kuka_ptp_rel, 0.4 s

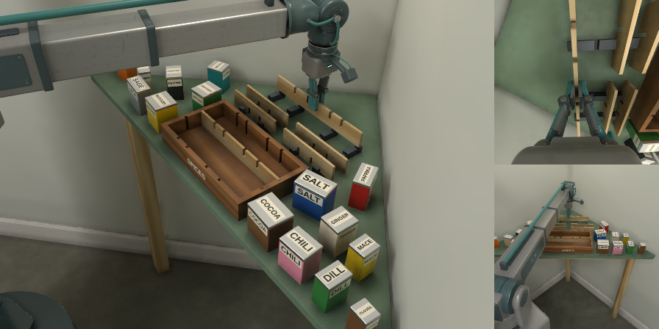R joints -29 89 168 241 0 -89 76, 808 427 60, 0 0 -100, -72 -69 0, 5. Torso joints 630. Camera 782 -543 711, -11 74 -66, 99 14 0

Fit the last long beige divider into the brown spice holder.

PTP_REL {A1 0.23, A2 3.05, A3 -2.8, A4 -4.0, A5 0.17, A6 -3.47, A7 -5.32}
GRIP(0.0)
